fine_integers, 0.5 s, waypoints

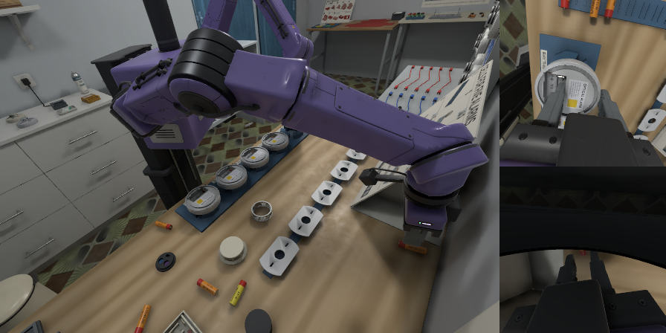R 653 -353 64, 15 9 -99, -26 -96 -12, 25. L 417 107 106, 1 -1 -100, 86 -50 2, 53. Base. Camera 435 -666 485, -23 75 -62, 97 19 -13
65282,-35300,6434,-30002,4086,-2024,2473,41676,10719,10626,27106,15562,56,5300,0,0,0

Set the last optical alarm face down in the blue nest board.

65826,-35025,5689,-30012,4078,-2103,2473,41066,11233,8713,27160,15717,52,4399,4,1,5
